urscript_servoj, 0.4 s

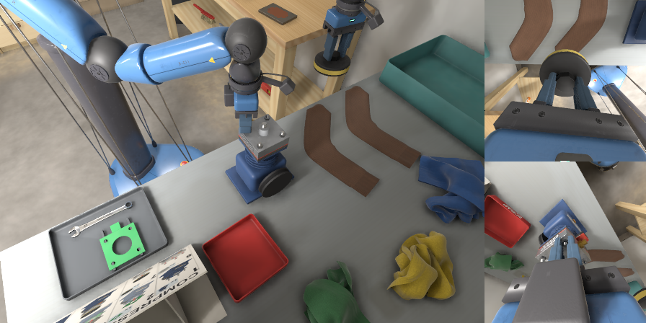R joints -18 34 79 0 -113 165, 595 -51 1077, 0 0 -100, -54 84 0, 13. L joints 8 49 56 0 -105 135, 689 298 1107, 0 0 -100, -60 -80 0, 36. Torso joints 829. Base. Camera 827 -452 1589, -29 49 -82, 86 51 0
servoj([-0.3093, 0.5905, 1.3778, -0.0013, -1.9668, 2.8757]) # right
rq_move(221) # right
servoj([0.1363, 0.8537, 0.9850, 0.0034, -1.8384, 2.3572]) # left
rq_move(157) # left
set_torso([0.829])
set_base([0.000, 0.000, 0.0000])

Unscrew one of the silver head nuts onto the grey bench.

servoj([-0.3097, 0.5879, 1.3809, -0.0007, -1.9665, 2.4491]) # right
rq_move(255) # right
servoj([0.1364, 0.8529, 0.9879, 0.0035, -1.8403, 2.3571]) # left
rq_move(255) # left
set_base([0.000, 0.000, 0.0006])
